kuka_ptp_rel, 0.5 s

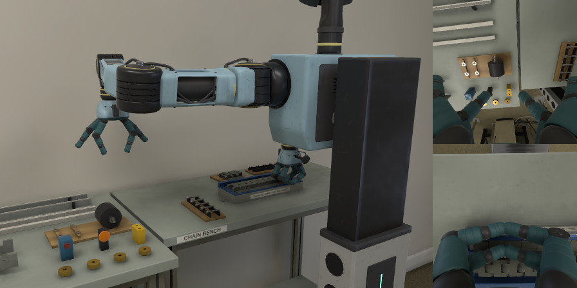R joints 58 46 -91 127 58 -84 -7, 311 -116 28, 0 0 -100, 0 100 0, 0, tips 19 -5 108, 19 5 108, -19 5 107, -19 -5 108. L joints 89 96 -82 108 -88 96 -83, 370 474 222, 0 0 -100, -11 -99 0, 112, tips 19 92 115, 19 -91 115, -19 -32 131, -19 31 132. Torso joints 767. Base. Camera -739 828 483, 83 -51 -22, -52 -85 1

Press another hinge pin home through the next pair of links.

R: PTP_REL {A1 0.21, A2 -0.26, A3 0.30, A4 -0.88, A5 0.48, A6 0.08, A7 -0.69}
L: PTP_REL {A1 -0.02, A2 -0.11, A3 -0.02, A4 -0.12, A5 -0.02, A6 -0.01, A7 -0.01}
